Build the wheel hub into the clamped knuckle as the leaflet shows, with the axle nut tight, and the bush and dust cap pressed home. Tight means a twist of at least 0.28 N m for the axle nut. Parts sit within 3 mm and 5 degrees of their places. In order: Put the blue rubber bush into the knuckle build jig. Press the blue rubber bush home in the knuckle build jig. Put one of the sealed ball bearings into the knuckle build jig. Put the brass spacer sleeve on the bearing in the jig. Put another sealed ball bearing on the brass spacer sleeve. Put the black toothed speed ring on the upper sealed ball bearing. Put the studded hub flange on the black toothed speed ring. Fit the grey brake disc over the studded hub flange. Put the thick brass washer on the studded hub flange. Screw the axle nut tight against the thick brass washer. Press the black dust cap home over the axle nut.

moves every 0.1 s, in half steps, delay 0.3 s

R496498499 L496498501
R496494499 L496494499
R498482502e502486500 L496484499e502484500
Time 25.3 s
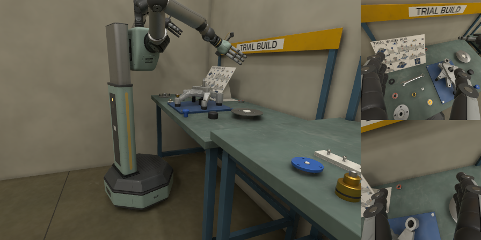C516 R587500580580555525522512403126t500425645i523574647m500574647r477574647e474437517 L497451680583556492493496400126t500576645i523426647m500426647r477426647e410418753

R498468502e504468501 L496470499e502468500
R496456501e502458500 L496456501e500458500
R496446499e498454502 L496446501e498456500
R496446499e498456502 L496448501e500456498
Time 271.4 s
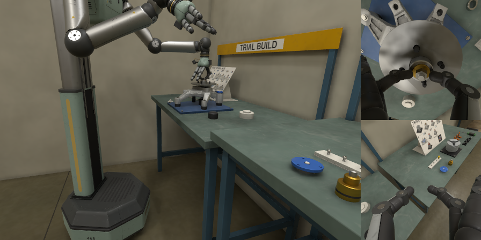C516 R527478441574553460452500412025t500478645i523600631m500521647r477602629e410491448 L541536604500600501568499573027t500523630i523399631m500479631r477398630e458482605

Lt500484492i500506505m500519488r500506505
Lt500480489m500526482
Li500506505r500506505
Lt500479489i500506505m500527482r500506505
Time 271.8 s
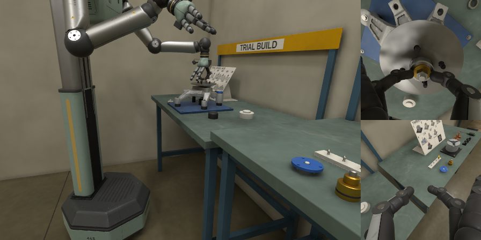C516 R527478441574553460452500412025t500478645i523600631m500521647r477602629e410491448 L541536604500600500569500572026t500524629i523399631m500480631r477400631e458482605

L496500497500500500500i500507505r500507505
L496500497500508500500i500507505
L494500497500514500500
L494500499500518500500i500504503r500504503
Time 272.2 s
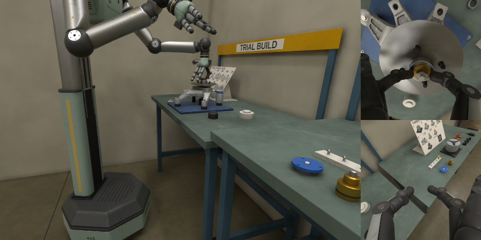C516 R527478441574553460452500412025t500478645i523600631m500521647r477602629e410491448 L541536604500600500569500572026t500524630i523407637m500480631r477407637e458482605

L496500499500520500500r500505503
L496500497498520502500i500501500r500504502
L496500497498520502500t500480488i500499499r500501500
L496500497500522500500r500502501
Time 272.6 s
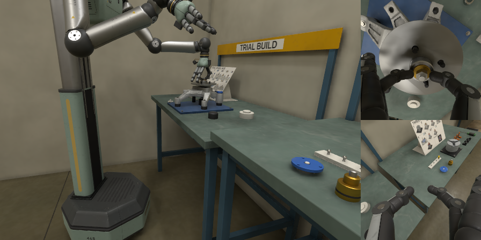C516 R527478441574553460452500412025t500478645i523600631m500521647r477602629e410491448 L541536604501600501577499564026t500524630i523412641m500480631r477412641e459482605

L496500497500522500500r500504502
L496500497500522500500
L494500499500522500500
Lt500479487r500502501
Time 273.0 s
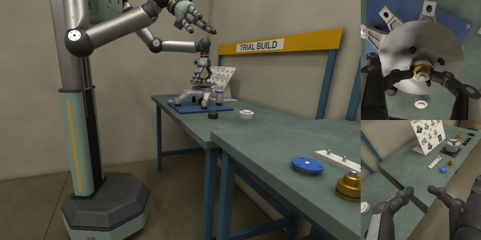C516 R527478441574553460452500412025t500478645i523600631m500521647r477602629e410491448 L541536604500600501584500554026t500524630i523416643m500480631r477416643e460480606

hold
L496500497
hold
L496500497498506500500
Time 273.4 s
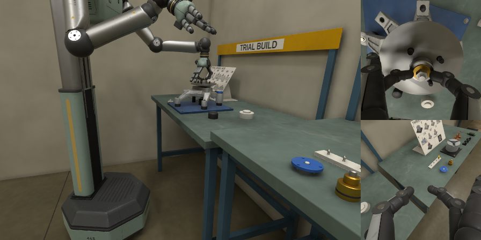C516 R527478441574553460452500412025t500478645i523600631m500521647r477602629e410491448 L541536604500600501589499546026t500524630i523416643m500480631r477419644e460480606

L496500499498510500500
L496498499500516500500
L496498499500520502500
L496498499500520500500e501498504
L496500499500520500500
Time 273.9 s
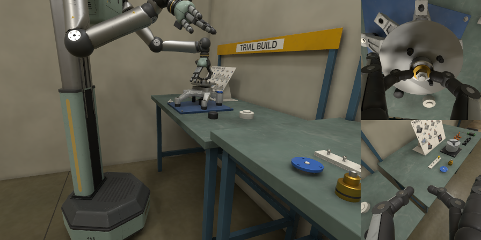C516 R527478441574553460452500412025t500478645i523600631m500521647r477602629e410491448 L541536604501600500591499541026t500524631i523416643m500480631r477419644e461480606

L496500499500518500500e501500504
L496500499500518500500
L496500499500518500500
L496498499500518500500
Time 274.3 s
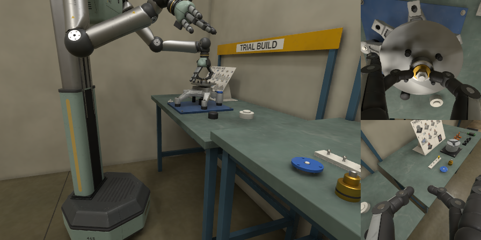C516 R527478441574553460452500412025t500478645i523600631m500521647r477602629e409491448 L541536605500600500596500529026t500524630i523416643m500480631r477419644e461480606

L496498499500518500500
Le499498504
hold
hold
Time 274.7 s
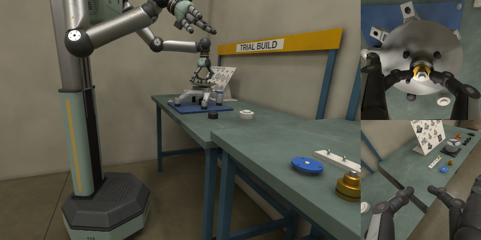C516 R527478441574553460452500412025t500478645i523600631m500521647r477602629e410491448 L541536604500600501599500517025t500524630i523416643m500480631r477419644e461479606

hold
L496498501500496500500t500489494i500498499m500515492
L496498499500492500500t500499500i500499500m500501500
L496498499500492500500t500501500m500499500
Lt500501500
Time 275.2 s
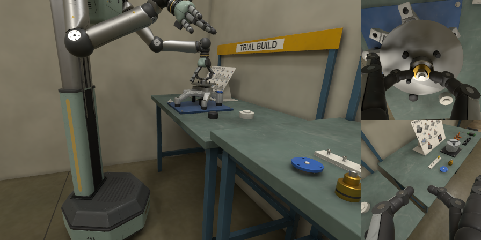C516 R527478441574553460452500412025t500478645i523600631m500521647r477602629e409491448 L541536604500600501599500516025t500524630i523416643m500480631r477419644e461480606

L496500501t500501500i500501500
Li500499500m500499500r500499499
Li500498499m500499500r500496498
L498498502498494500500i500499500
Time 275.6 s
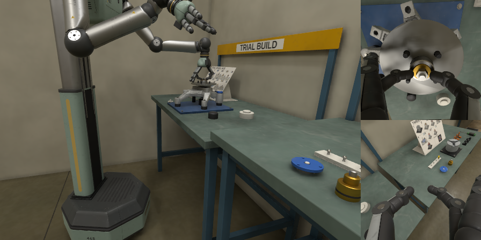C516 R527478441574553460452500412025t500478645i523600631m500521647r477602629e409491448 L541537604500600501598500520027t500525630i523416643m500480631r477419644e460480606

L498498502498468500500i500498499
L498498502500438500500
L496498499500422502500t500499499i500498499
L496498499500426500500
L498498500500454500500
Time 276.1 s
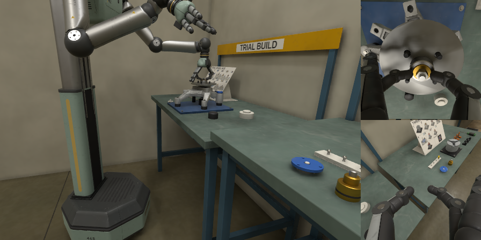C516 R527478441574553460452500412025t500478645i523600631m500521647r477602629e409491448 L541537604500600500593500536029t500525630i523414642m500479631r477416642e459481605

L498498502
L498498502500498500500t500499500
hold
hold
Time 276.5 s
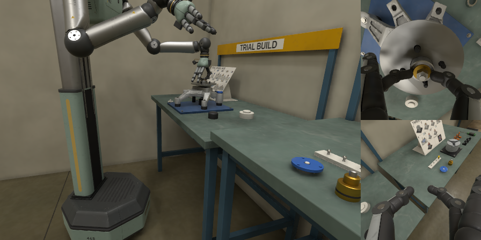C516 R527478441574553460452500412025t500478645i523600631m500521647r477602629e409491448 L541536604500600500570500572029t500525630i523413641m500479631r477416642e457483605

L496498501500506500500
L496498501500512500500
L496498499500520500500
L496498499500524500500
L496498499500520500500
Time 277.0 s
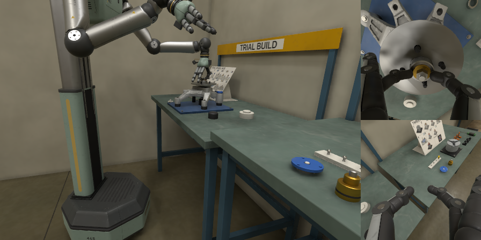C516 R527478441574553460452500412025t500478645i523600631m500521647r477602629e409491448 L541536604500600500571500570028t500525630i523413641m500479631r477416642e457483605

L498498500500516498500
L498498498
hold
hold
